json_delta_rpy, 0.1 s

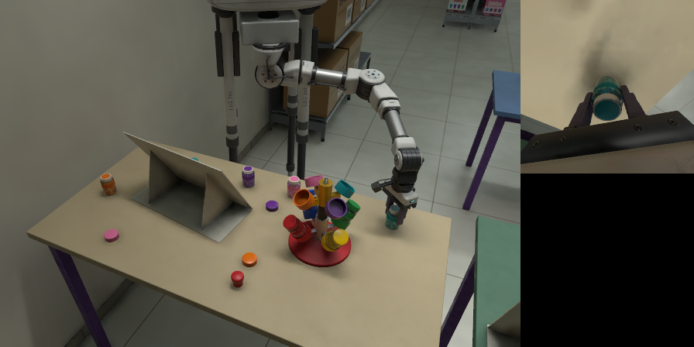R 696 362 45, 0 1 -100, -96 -28 0, 47. Base. Camera 1608 -149 926, -80 6 -59, 9 100 -2

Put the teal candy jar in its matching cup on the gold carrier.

{"arm": {"position": {"x": 0.0, "y": 0.0, "z": 2.9}, "grip": 0.34}}
